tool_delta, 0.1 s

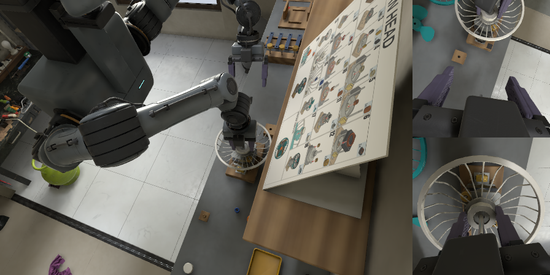R -39 780 409, 0 100 -1, -99 0 17, 48. L -2 691 596, -10 87 -49, -98 0 20, 94. Base. Camera 907, -18 85 49, 98 20 0

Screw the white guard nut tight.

R500500500499499556490 L500500500 B500500500
